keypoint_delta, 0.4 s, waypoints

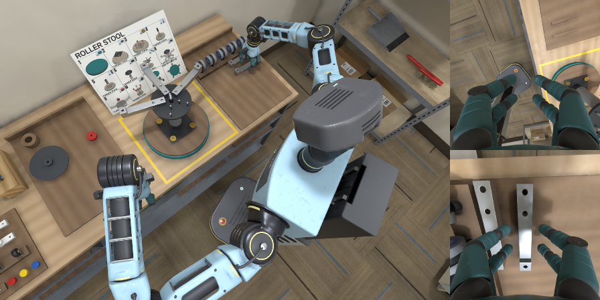R 209 1030 869, 0 100 -1, 61 -1 -79, 42, tips 19 -29 131, 19 29 131, -19 29 131, -19 -29 131. L -170 734 142, 0 100 1, -38 0 93, 26, tips 18 21 131, 19 -21 131, -19 -21 131, -19 21 131. Base. Camera 1861, 8 93 35, 100 -9 0

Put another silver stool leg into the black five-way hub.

R501521498496500506502501499t500500500m500500500r500500500 L500500500498500505502500496i500500500m500500499r500500500 B500500500
